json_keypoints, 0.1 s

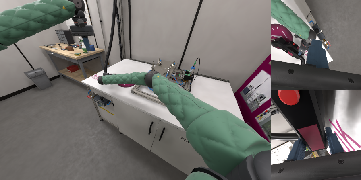R 1118 64 63, 90 -22 -37, -33 20 -92, 40. L 817 124 446, -1 0 -100, 0 100 0, 0. Camera 154 -17 600, 76 -19 -62, -24 -97 1
{"right": {"points": [1009.4, 90.4, 106.9, 1127.8, 58.4, 90.9, 1108.1, 70.2, 35.0]}, "left": {"points": [817.7, 124.4, 565.7, 817.0, 134.1, 445.7, 817.0, 114.1, 445.7]}}

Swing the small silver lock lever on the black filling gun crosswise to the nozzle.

{"right": {"points": [1004.8, 80.0, 140.1, 1121.0, 54.3, 110.6, 1101.0, 65.8, 65.4]}, "left": {"points": [816.8, 123.6, 566.4, 816.3, 133.5, 446.4, 816.3, 113.3, 446.5]}}
